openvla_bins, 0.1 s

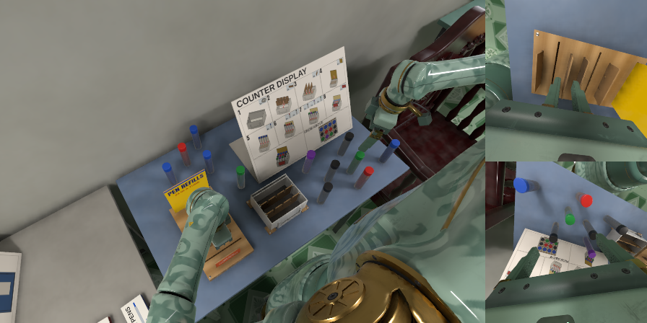R 355 -86 844, -11 46 88, -37 80 -47, 110. L -74 206 824, 1 51 86, -55 -71 43, 22. Base. Camera 893, -2 -51 -86

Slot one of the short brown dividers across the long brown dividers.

128 128 128 128 128 128 255 128 131 133 128 128 128 51 128 128 128
